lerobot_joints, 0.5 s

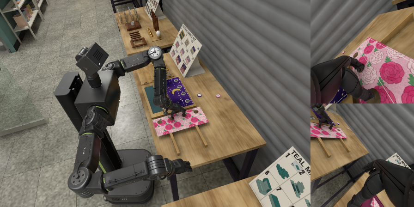R joints 115 88 -104 100 107 -66 -24, 470 -421 197, 0 0 -100, 82 57 0, 81, tips 13 -10 103, 18 89 104, 3 89 105, -11 90 102, -24 88 86. L joints 103 19 -127 116 50 -74 127, 481 63 22, 2 0 -100, -96 -28 -2, 62, tips 13 -2 104, 20 -76 105, 5 -76 105, -8 -34 55, -18 -33 50. Torso joints 689. Base. Camera 499 -860 1065, -12 71 -70, 99 4 -13
{"right_j1.pos": 114.6, "right_j2.pos": 88.1, "right_j3.pos": -104.3, "right_j4.pos": 99.9, "right_j5.pos": 107.2, "right_j6.pos": -65.8, "right_j7.pos": -24.4, "right_grip.pos": 100, "right_thumb_x.pos": 12.6, "right_thumb_y.pos": -10.3, "right_thumb_z.pos": 103.3, "right_index_x.pos": 17.7, "right_index_y.pos": 89.0, "right_index_z.pos": 104.3, "right_middle_x.pos": 3.3, "right_middle_y.pos": 89.5, "right_middle_z.pos": 105.3, "right_ring_x.pos": -10.5, "right_ring_y.pos": 89.9, "right_ring_z.pos": 102.2, "right_little_x.pos": -23.7, "right_little_y.pos": 87.8, "right_little_z.pos": 85.8, "left_j1.pos": 103.4, "left_j2.pos": 18.9, "left_j3.pos": -127.3, "left_j4.pos": 115.7, "left_j5.pos": 50.4, "left_j6.pos": -73.7, "left_j7.pos": 126.6, "left_grip.pos": 77, "left_thumb_x.pos": 12.6, "left_thumb_y.pos": -2.0, "left_thumb_z.pos": 104.3, "left_index_x.pos": 19.6, "left_index_y.pos": -76.1, "left_index_z.pos": 105.4, "left_middle_x.pos": 5.4, "left_middle_y.pos": -76.5, "left_middle_z.pos": 105.2, "left_ring_x.pos": -8.1, "left_ring_y.pos": -33.9, "left_ring_z.pos": 55.4, "left_little_x.pos": -17.6, "left_little_y.pos": -32.7, "left_little_z.pos": 50.2, "t1.pos": 688.6, "forward.pos": 0.0, "left.pos": 0.0, "turn_left.pos": 0.0}

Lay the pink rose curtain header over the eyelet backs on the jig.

{"right_j1.pos": 114.7, "right_j2.pos": 88.1, "right_j3.pos": -104.2, "right_j4.pos": 99.9, "right_j5.pos": 107.2, "right_j6.pos": -65.9, "right_j7.pos": -24.4, "right_grip.pos": 100, "right_thumb_x.pos": 12.5, "right_thumb_y.pos": -10.3, "right_thumb_z.pos": 103.3, "right_index_x.pos": 17.8, "right_index_y.pos": 89.0, "right_index_z.pos": 104.3, "right_middle_x.pos": 3.3, "right_middle_y.pos": 89.5, "right_middle_z.pos": 105.3, "right_ring_x.pos": -10.6, "right_ring_y.pos": 89.9, "right_ring_z.pos": 102.2, "right_little_x.pos": -23.7, "right_little_y.pos": 87.8, "right_little_z.pos": 85.8, "left_j1.pos": 101.5, "left_j2.pos": 18.4, "left_j3.pos": -128.2, "left_j4.pos": 114.6, "left_j5.pos": 48.6, "left_j6.pos": -73.3, "left_j7.pos": 127.6, "left_grip.pos": 77, "left_thumb_x.pos": 12.8, "left_thumb_y.pos": -1.5, "left_thumb_z.pos": 104.2, "left_index_x.pos": 19.6, "left_index_y.pos": -76.2, "left_index_z.pos": 105.4, "left_middle_x.pos": 5.4, "left_middle_y.pos": -77.0, "left_middle_z.pos": 105.1, "left_ring_x.pos": -8.1, "left_ring_y.pos": -33.9, "left_ring_z.pos": 55.5, "left_little_x.pos": -17.4, "left_little_y.pos": -32.4, "left_little_z.pos": 50.0, "t1.pos": 688.4, "forward.pos": 0.0, "left.pos": 0.0, "turn_left.pos": 0.0}
